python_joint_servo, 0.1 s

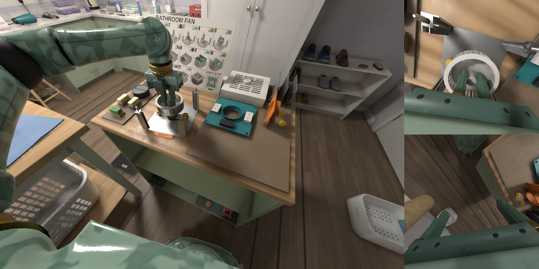R joints 150 68 -107 108 -120 141 -163, 418 -359 1114, 0 0 -100, 50 87 0, 110. L joints 113 43 -99 90 132 -107 80, 561 242 939, 0 0 -100, -1 -100 0, 19. Torso joints 236. Base. Head 14 51. Camera 185 19 1264, 61 16 -78, 25 -97 0
right.servo_j([2.612, 1.179, -1.872, 1.889, -2.089, 2.468, -2.839])
right.gripper.move(0.110)
left.servo_j([1.972, 0.744, -1.732, 1.573, 2.300, -1.865, 1.403])
left.gripper.move(0.019)
torso.move(0.236)
base.move(0.000, 0.000, 0.000)
head.move(0.249, 0.887)

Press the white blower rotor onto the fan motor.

right.servo_j([2.611, 1.178, -1.872, 1.888, -2.089, 2.467, -2.839])
left.servo_j([1.958, 0.745, -1.731, 1.575, 2.282, -1.851, 1.397])
left.gripper.move(0.000)
